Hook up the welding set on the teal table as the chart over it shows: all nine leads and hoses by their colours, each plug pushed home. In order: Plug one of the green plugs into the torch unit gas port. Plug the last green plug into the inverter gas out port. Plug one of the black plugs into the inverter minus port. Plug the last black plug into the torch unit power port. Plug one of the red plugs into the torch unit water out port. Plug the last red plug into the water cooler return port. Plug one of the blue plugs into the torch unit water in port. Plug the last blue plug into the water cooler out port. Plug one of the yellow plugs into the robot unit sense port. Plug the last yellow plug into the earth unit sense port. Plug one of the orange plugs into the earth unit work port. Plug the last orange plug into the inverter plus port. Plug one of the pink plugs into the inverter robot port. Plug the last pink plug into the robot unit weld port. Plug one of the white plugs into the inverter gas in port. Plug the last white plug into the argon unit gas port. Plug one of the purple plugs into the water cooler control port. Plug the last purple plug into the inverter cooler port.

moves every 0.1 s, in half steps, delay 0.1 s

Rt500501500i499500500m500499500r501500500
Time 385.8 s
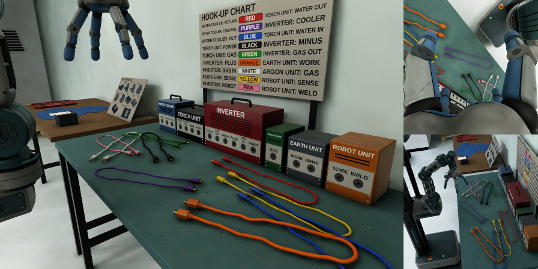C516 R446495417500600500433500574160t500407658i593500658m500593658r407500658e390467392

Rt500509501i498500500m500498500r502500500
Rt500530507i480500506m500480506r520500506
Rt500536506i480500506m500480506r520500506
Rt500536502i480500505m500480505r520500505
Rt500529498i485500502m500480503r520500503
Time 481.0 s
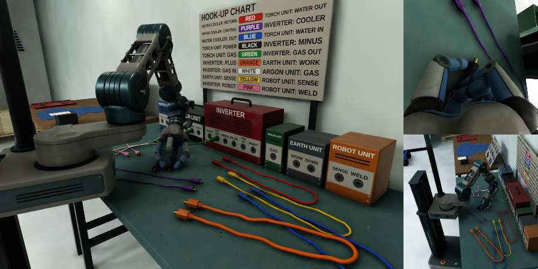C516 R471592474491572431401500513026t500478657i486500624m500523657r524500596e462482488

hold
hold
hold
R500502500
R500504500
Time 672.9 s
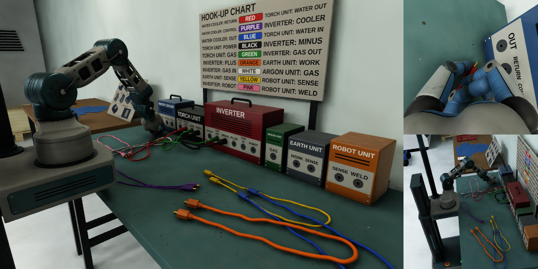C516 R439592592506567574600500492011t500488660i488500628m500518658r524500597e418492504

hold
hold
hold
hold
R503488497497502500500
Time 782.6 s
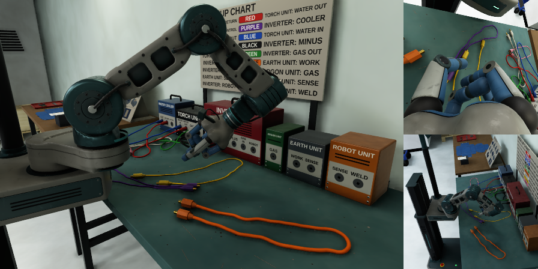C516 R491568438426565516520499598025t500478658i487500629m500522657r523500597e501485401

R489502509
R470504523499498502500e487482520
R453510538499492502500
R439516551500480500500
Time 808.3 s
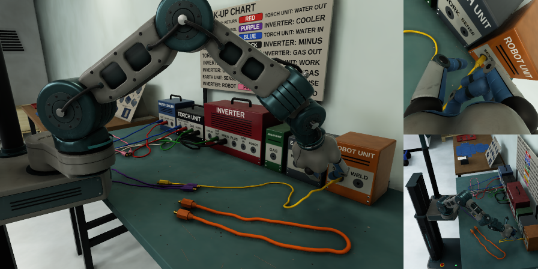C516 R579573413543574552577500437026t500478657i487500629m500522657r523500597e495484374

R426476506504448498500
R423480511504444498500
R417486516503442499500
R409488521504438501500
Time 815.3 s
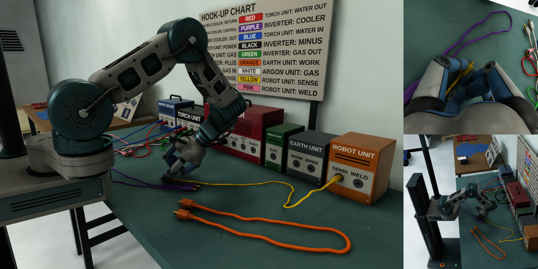C516 R472589450432572513519500598020t500478658i487500629m500517657r523500597e490489410

hold
hold
hold
R496506495503510507500
R491510492505518513500
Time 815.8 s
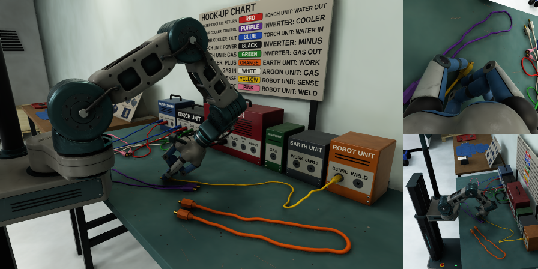C516 R472589450432572513519500598025t500478658i487500629m500522657r523500597e491490409

R494516491505520513500
R498516496503514509500
R498512499501508506500
hold
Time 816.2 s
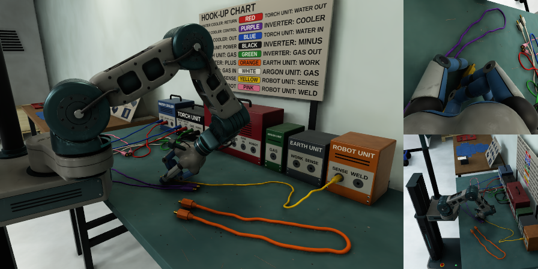C516 R471592449428565523531500595025t500478658i487500629m500522657r523500597e494494406

hold
R501500498
R502498497
hold
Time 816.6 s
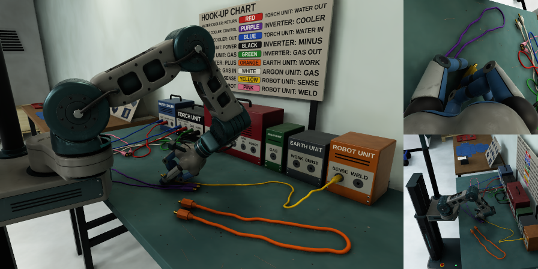C516 R471592449428565524531500595025t500478658i487500628m500522657r523500597e494494406

hold
hold
Rt500508501m500490497
hold
Rt500509500m500491497
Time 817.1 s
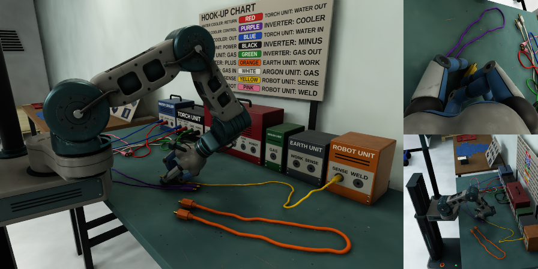C516 R471592449428565524531500595017t500481659i487500629m500518656r523500597e495494406

Rt500508498m500490496
Rt500511495m500490495
Rt500514493
Rt500517491
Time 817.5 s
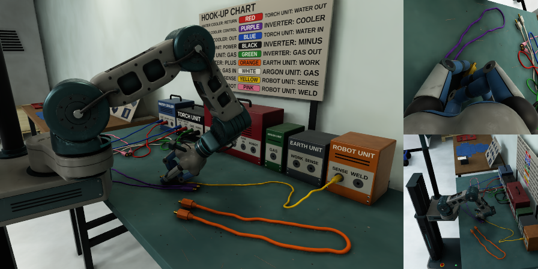C516 R471592449428565524531500595012t500485659i487500629m500516656r523500597e495494406

Rt500519490m500489495
Rt500518490
hold
hold
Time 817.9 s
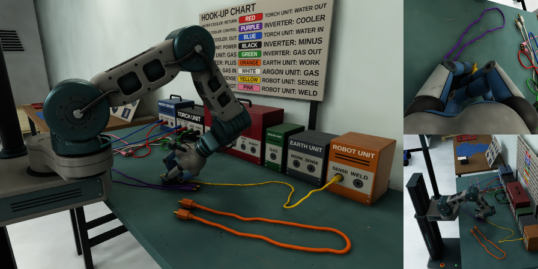C516 R471592449428565524531500595011t500490657i487500629m500521658r523500597e495494406

hold
R499482497
R501466496500502500500
R506454494499510497500
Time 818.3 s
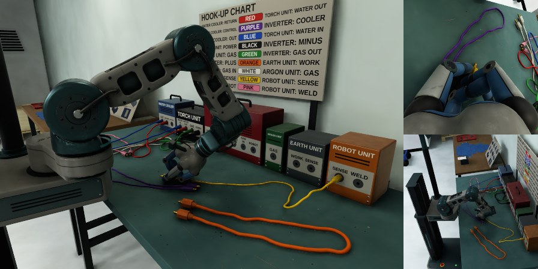C516 R471591449428565524531500595011t500492656i487500629m500522659r523500597e494493405

R512450496497520493500
R521448495495530489500
R528448497493536488500
R540448498492540487500
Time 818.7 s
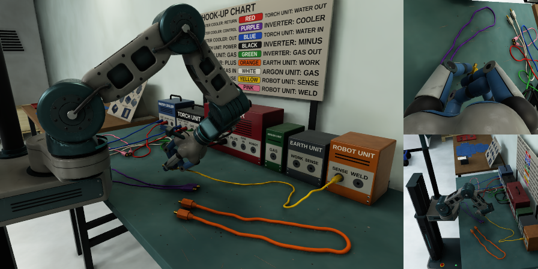C516 R474581448435569532543500590011t500492656i487500629m500522659r523500597e488483399

R549448499491542489500
R556450499491546489500
R562452501490550491500
R568456503490552491500
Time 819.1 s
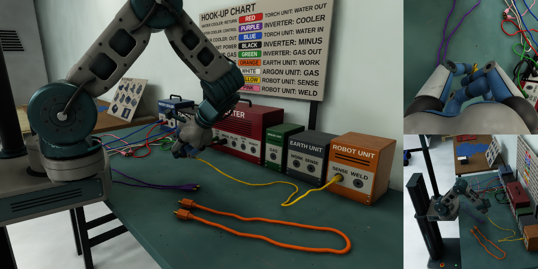C516 R486569448456577546572500569011t500492656i487500629m500522659r523500597e476470390

R571460502490552493500
R570466499492550494500e469480482
R568472500491548496500e475486488
R563478499492544497500e481490492
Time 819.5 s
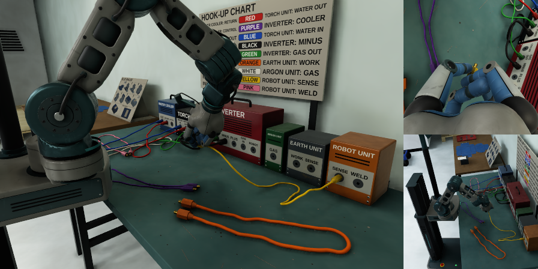C516 R499562449475582552590500543011t500492656i487500629m500522659r523500597e471466387

R562482498494540498500
R559486494498534499500
R559488491498528499500
R563494489500520500500
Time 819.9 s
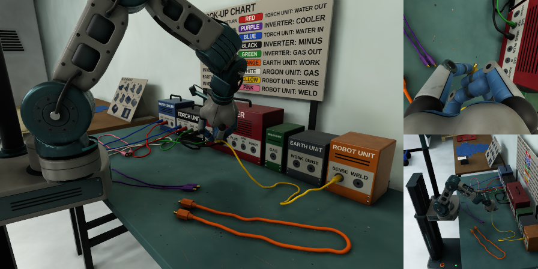C516 R512558448491584553599501515011t500492656i487500629m500522659r523500597e469464386

R571498485501516498500
R572502476504522498500
R569504469506532499500
R568508464506538499500
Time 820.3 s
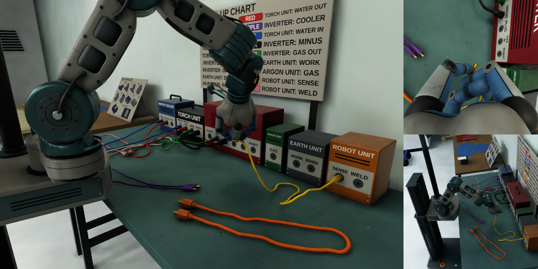C516 R527558445499584554600501500011t500492656i487500629m500522659r523500597e474467385

R571514459507542497500
R575520457507546497500
R576526455507548497500
R580534460508548496500
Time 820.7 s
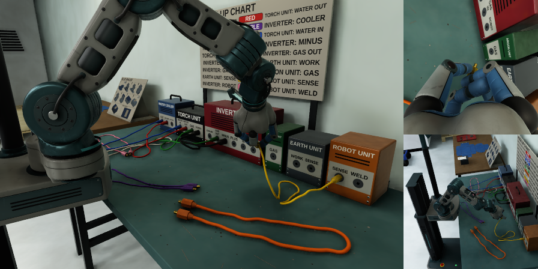C516 R542560437516581556596501471011t500492656i487500629m500522659r523500597e477468382

R580540464506548494500e519524496
R576546474506548494500
R571548485506546494500
R563550499504542493500
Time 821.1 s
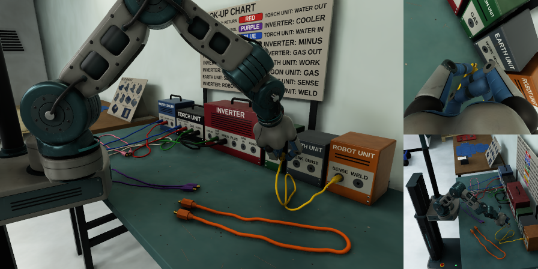C516 R559568429536578551580501440011t500492656i487500629m500522659r523500597e482473381

R555546511502536494500
R544538517502530494500
R535532519502526494500
R524526518501516496500
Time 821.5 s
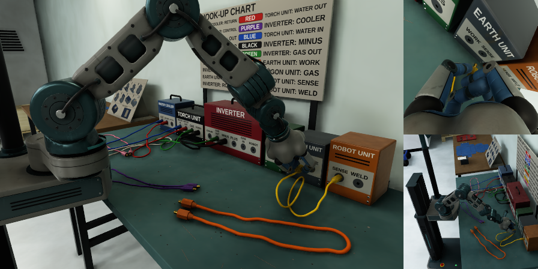C516 R571578430551576541562501422011t500492656i487500629m500522659r523500597e489479388

R516518516501508498500
R509510508
R502504504
R501500503498500499500
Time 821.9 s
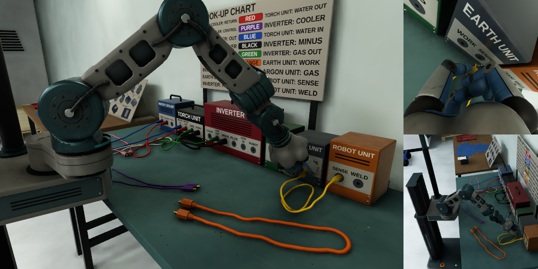C516 R576582432555574538556501417011t500492656i487500629m500522659r523500597e492482392

hold
hold
hold
hold
R504498505501504498500
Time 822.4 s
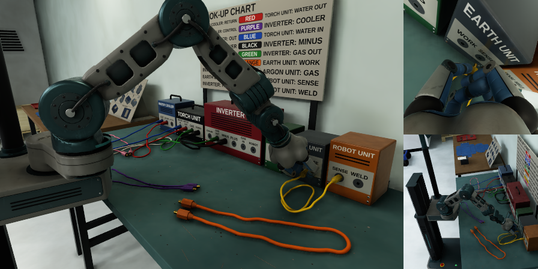C516 R576582433555574537556500417011t500492656i487500629m500522659r523500597e492481393

R508498510503510495500
R508500513503510495500
R508502510502508494500
R508500506501506496500
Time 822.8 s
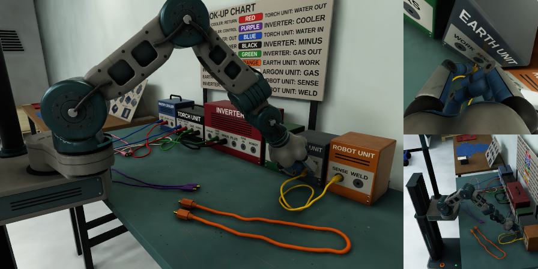C516 R577582435559572536551500414011t500492656i487500629m500522659r523500597e492482395

R506500506501504498500
hold
hold
hold
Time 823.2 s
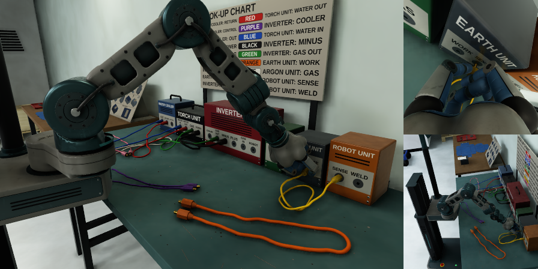C516 R578582436561571534549500413011t500492656i487500629m500522659r523500597e493482397

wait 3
R503500499
R504498501
R507498504
R508500506
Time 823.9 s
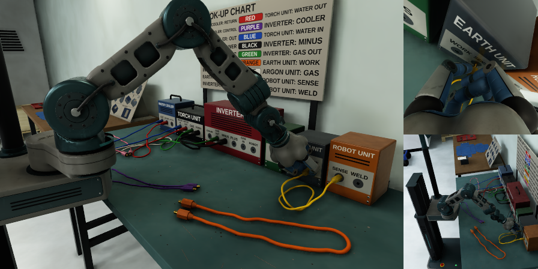C516 R579581436561571534549500413011t500492656i487500629m500522659r523500597e493482396

R507500504
hold
hold
hold
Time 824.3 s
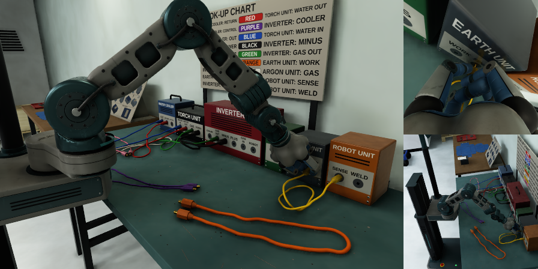C516 R579581436561571534549500413011t500492656i487500629m500523659r523500597e493482397

R505500503
R507500504
hold
hold
R506498506
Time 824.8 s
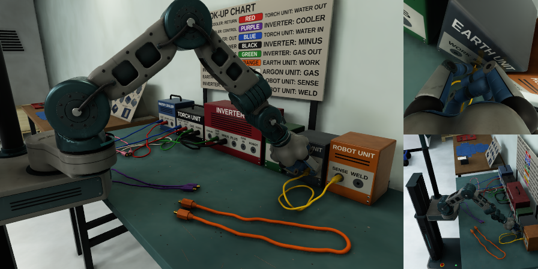C516 R580582436561571534549500413011t500493656i487500629m500523659r523500597e494482397

R507498507
R509498508
R509500508
R509498508
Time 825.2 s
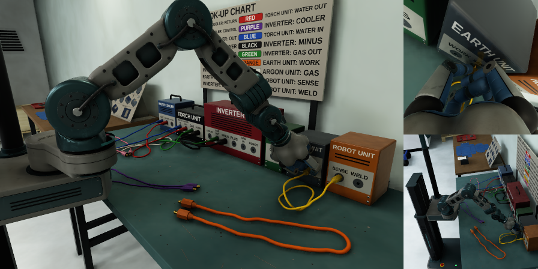C516 R580582437561572534549500413011t500494655i487500629m500523659r523500597e494483398

hold
hold
hold
Rt500491500m500500498
Rt500492499m500502499
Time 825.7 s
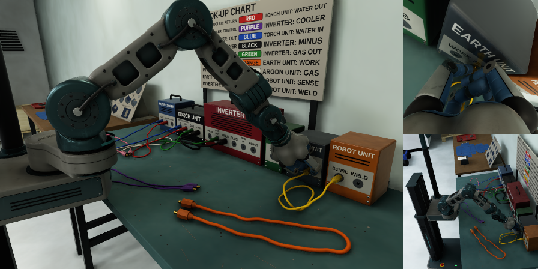C516 R580582437561572534549500413011t500494655i487500629m500524660r523500597e494483398

Rt500492499m500503499
Rt500491500i501500501m500501498
Rt500486504m500498499
Rt500480507m500497499
